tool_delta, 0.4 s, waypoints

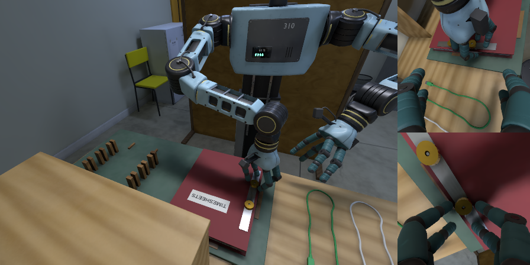R 165 466 398, 0 100 -1, -58 0 81, 32, tips 19 -24 131, 19 25 131, -19 20 130, -19 -20 130. L 283 380 380, -64 73 -21, 12 37 92, 112, tips 18 66 131, 19 -66 131, -19 -67 131, -19 66 131. Base. Camera 519, -3 57 82, 100 5 0

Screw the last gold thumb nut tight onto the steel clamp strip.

R500504500500500480480t500508500i500490500m500497501r500504501 L500500500500500500500t500500500i500500500m500500500r500500500 B500500500
